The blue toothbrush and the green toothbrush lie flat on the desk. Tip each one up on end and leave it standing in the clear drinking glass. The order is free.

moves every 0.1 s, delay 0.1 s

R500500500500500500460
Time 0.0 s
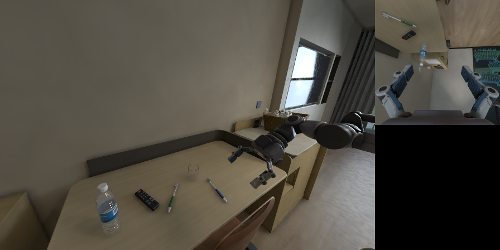C517 R543566340426566484526507404106

R495503504502498498460
R488509510506495496460
R480515517509492494460
R474520523511490492466
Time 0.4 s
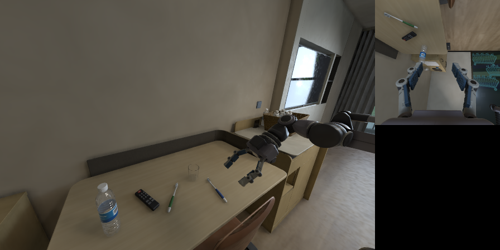C517 R540569343430570485532511406065

R469524527512489491500
R467527529512488490500
R467528530512487490500
R467529530511487490500
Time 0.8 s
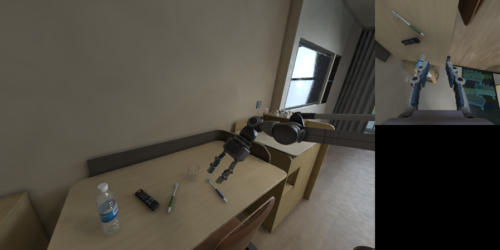C517 R526579355443581486550521416041

R468529530511487490500
R468529530510486490500
R468530529509485490500
R469530529509485490500
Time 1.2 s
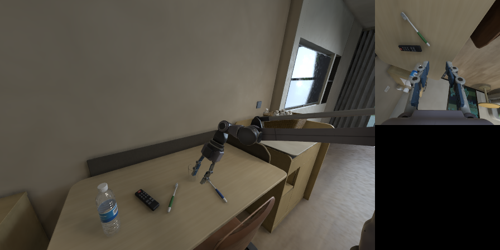C517 R513590366457590489568524430041

R469531529508484490500
R470532528507484490500
R470534527507485489500
R471535526506485489500
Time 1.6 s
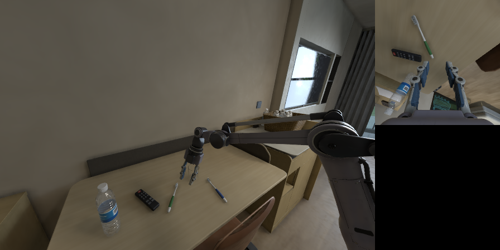C517 R498606380476597492587518454041

R472537525505485490500
R474539523504486491500
R479540519503488492500
R484539514502490493500
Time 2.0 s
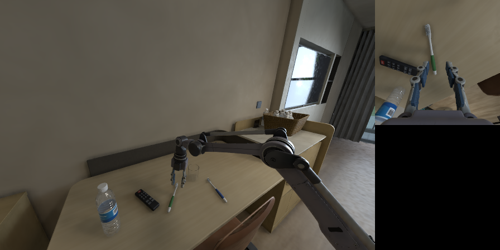C517 R486622391493600495597506475041

R490534510501493496500
R494527505501496498500
R498517502501498499500
hold
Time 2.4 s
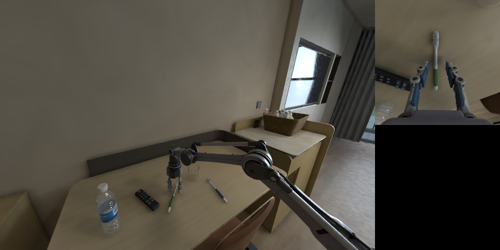C517 R482636394499600496599500484041

hold
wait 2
R500500500
R499502500
R497504501
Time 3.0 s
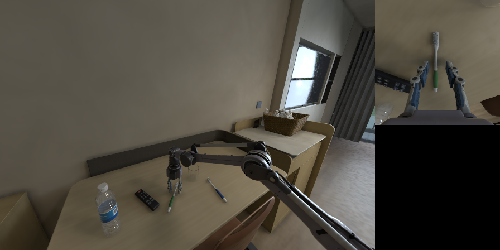C517 R482636394499600497599500485041

R497505501500501499500
R498505501
R499506500
R500506500
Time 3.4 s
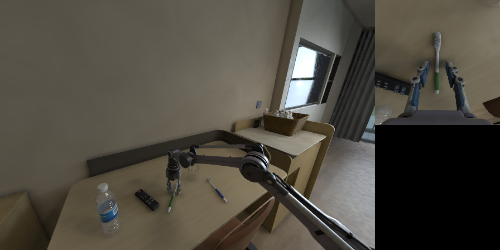C517 R481638395500600497599500484041

R500505500
R500500500
hold
hold
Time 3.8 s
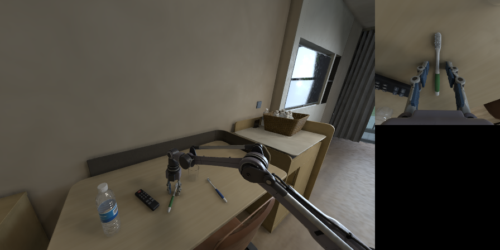C517 R481639395500600497599500484041

hold
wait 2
R500500500500500500460
hold
R500501500
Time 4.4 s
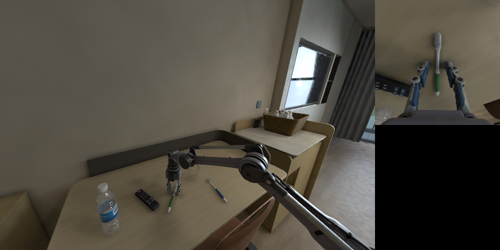C517 R481639395500600497599500484037

hold
hold
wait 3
R500490501
R501478502501499501500
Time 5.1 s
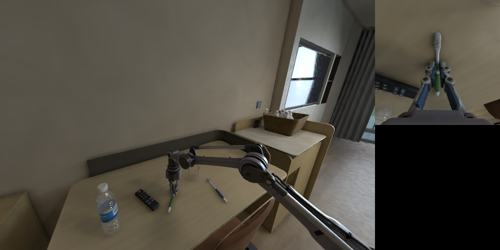C517 R481639395500600497599500484009

R503467505503497503500
R505461509506495504500
R508458514510492506500
R510457519513490508500
